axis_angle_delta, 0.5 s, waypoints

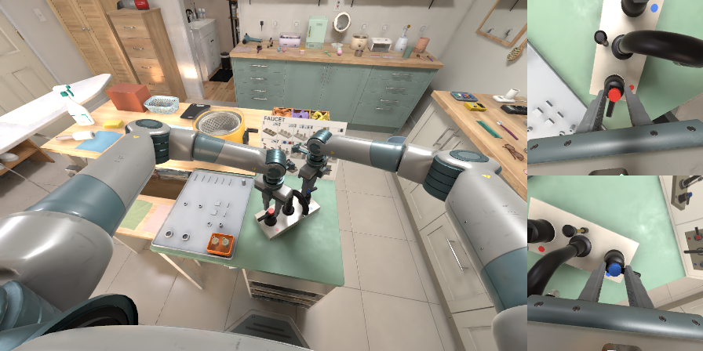R 662 -85 120, 0 0 -100, 83 -55 1, 39. L 534 52 121, 0 0 -100, -45 -90 0, 39. Base. Head 10 48. Camera 135 14 777, 66 12 -75, 17 -98 0

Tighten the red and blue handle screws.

right position: 0.0 -0.1 0.0; rotation: 0.00 0.00 1.00 73.7
left position: 0.0 0.0 0.0; rotation: 0.01 0.00 1.00 73.5
base: 0.0 0.0 -0.1
